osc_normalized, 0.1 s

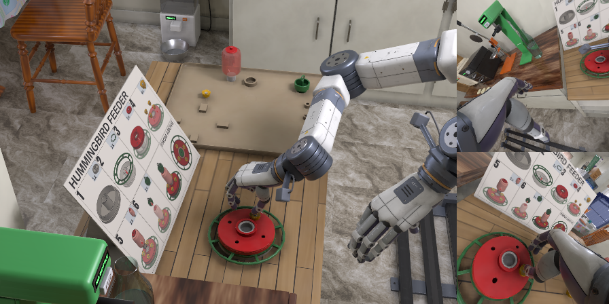R 574 -292 61, 11 -9 -99, 72 -68 14, 31, tips 15 25 124, 24 71 125, 6 71 125, -10 40 66, -21 39 59. L 455 47 272, 0 0 -100, -100 0 0, 96, tips 15 12 123, 21 -106 124, 4 -106 125, -13 -107 122, -28 -104 102. Base. Camera 958 630 1099, -26 -70 -66, -94 35 0

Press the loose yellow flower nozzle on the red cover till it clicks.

[0.000, 0.002, 0.023, 0.000, 0.000, 0.000, 0.28, 0.000, 0.000, 0.000, 0.000, 0.000, 0.000, 0.000, 0.000, 0.000, 0.000, 0.000, 0.000, 0.000, 0.000, 0.000, 0.000, 0.000, 0.000, 0.000, 0.000, 0.000, -1.00, 0.000, 0.000, 0.000, 0.000, 0.000, 0.000, 0.000, 0.000, 0.000, 0.000, 0.000, 0.000, 0.000, 0.000, 0.000, 0.000, 0.000, 0.000]
